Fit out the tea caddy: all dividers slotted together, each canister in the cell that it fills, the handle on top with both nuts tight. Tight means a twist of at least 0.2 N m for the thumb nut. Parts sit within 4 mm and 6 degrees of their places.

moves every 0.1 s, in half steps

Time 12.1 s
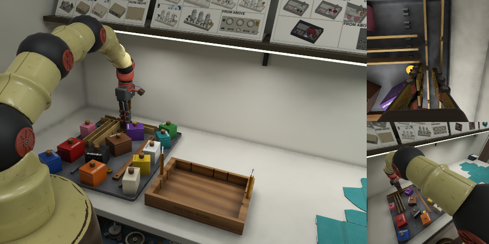C526 R441658564501600500532500595018e430539470

R500510496
R500504496
hold
hold
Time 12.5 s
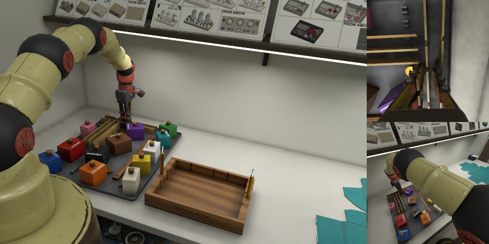C526 R441659564501600500532500595018e430540471

hold
R498494496500500500482
hold
hold
R500496496
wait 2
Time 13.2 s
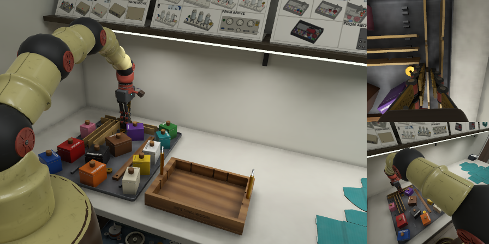C526 R441659564501600500532500595008e430540471

hold
hold
hold
hold
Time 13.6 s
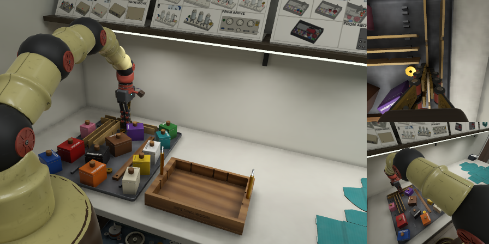C526 R441659564501600500532500595003e430540471

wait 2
R500476496
R500456496
R502432496
R501426490500500502500
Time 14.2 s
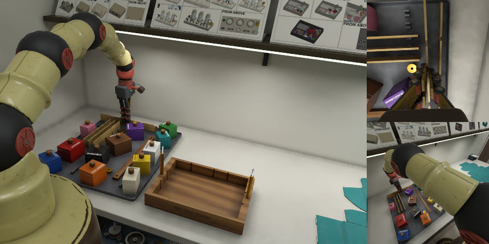C526 R442653564501600500532500595003e430536469

R501424476500502502500
R499432456500506502500
R497442441500510500500
R498450433498514500500
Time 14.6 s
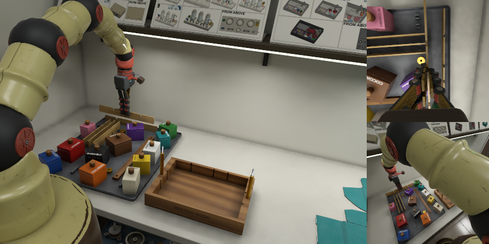C526 R442640557500600501536500593003e430521463

R506460432498520500500
R516464435500528500500
R525470439500534500500
R527476439498536502500
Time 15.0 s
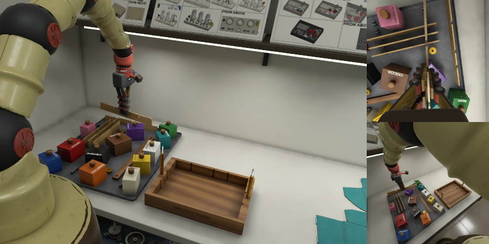C526 R444634545500600501552499586003e431508454

R529478443498538502500
R529478445498538500500
R529478445498538500500
R529478441498536500500
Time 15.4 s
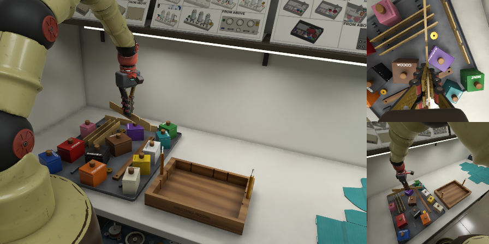C526 R450630534499600500572500569003e433500448

R529478441500536500500
R529476441500538500500
R529476443498538500500
R527478445498536500500
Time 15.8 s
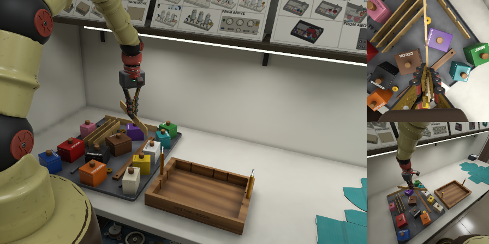C526 R456626523499600501588500548003e436493440

R521484454498528500500
R516486468500520500500
R508492483
R503494494
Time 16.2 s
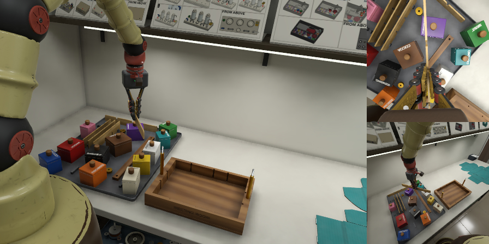C526 R459624516499600501594501535003e437489435

hold
hold
hold
R510492487500510500500
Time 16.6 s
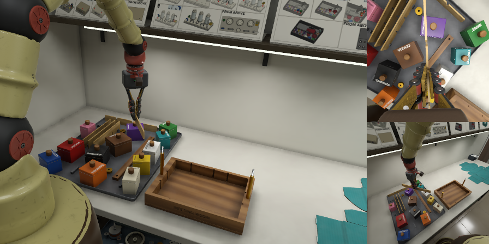C526 R459624516499600500594501535003e437490435

R521488476500520500500
R534484468500532500500
R543482461500538500500
R545480459500540500500
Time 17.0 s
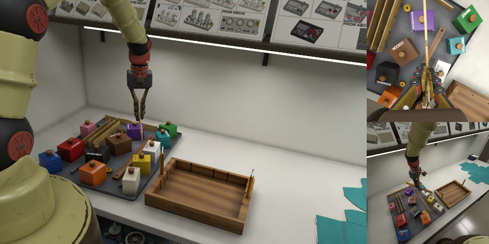C526 R465622511499600500599501516003e439487432

R545482459498540500500
R543482461498540500500
R543484463498542500500
R545484463500542498500
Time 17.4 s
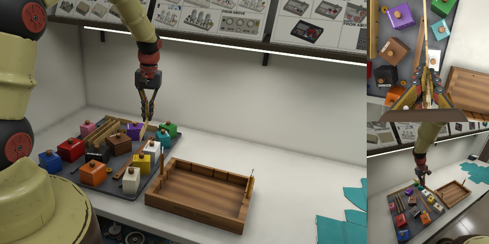C526 R474619504499600500599501488003e443484427

R545484463500540498500
R545482461500540500500
R545482461500542500500
R545482461500542500500
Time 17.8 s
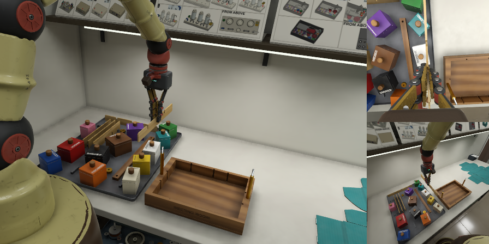C526 R483616497499600501592501460003e446482422

R543482461498540500500
R543482461498540500500
R545484461498540498500
R545488459500542498500
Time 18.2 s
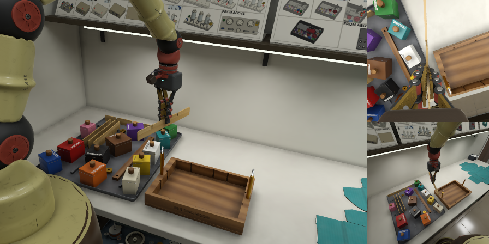C526 R492614489499600500577500436003e449480417

R545490457500542500500
R544494455500540500500
R544498455500540500500
R543498457500540500500
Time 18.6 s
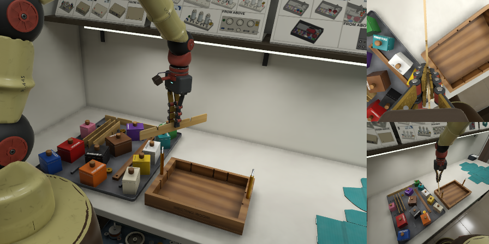C526 R501613481499600500555501417003e452479413

R545496457498542500500
R543494457498540498500
R543494457500540498500
R543496457500540498500
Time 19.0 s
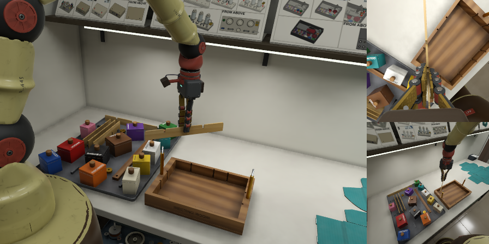C526 R509613473500600500530500405003e456479409

R543498459500542500500
R543500459498542500500
R543498459500542500500
R543498459500540500500
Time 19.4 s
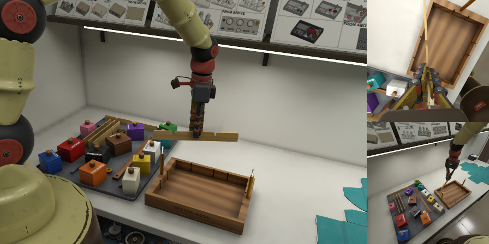C526 R518613465499600500501500400003e459479406

R543500457500540498500
R542514454498540498500
R539534456500536500500
R530562467500528500500
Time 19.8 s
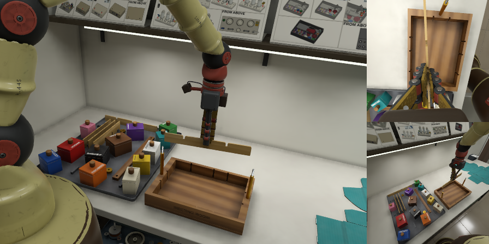C526 R527617457500600500474500403003e464481404

R521586478500516500500
R509600489498508498500
R502598496500502498500
R498576500
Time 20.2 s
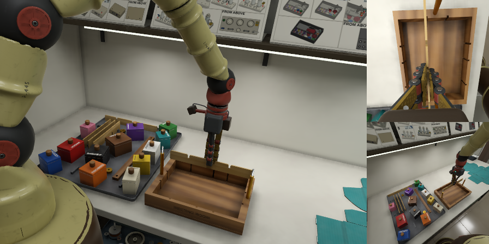C526 R530635454499600499466499406003e473490409

R498550498
R498522498
hold
hold
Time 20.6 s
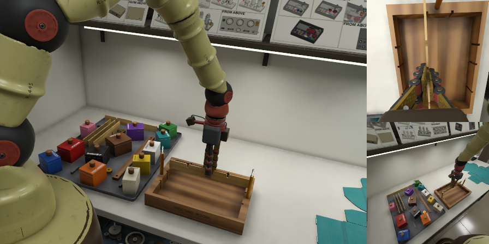C526 R530643454500600500466500406003e476494411

hold
hold
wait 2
R498498500
hold
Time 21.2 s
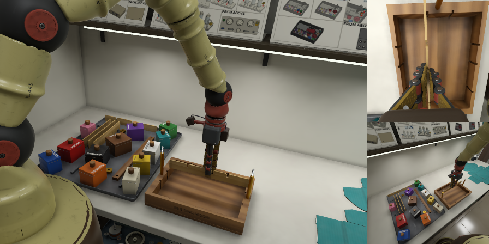C526 R530643455500600500466500406003e476494411

hold
hold
R496500498
R492504499
R488510499500502500500
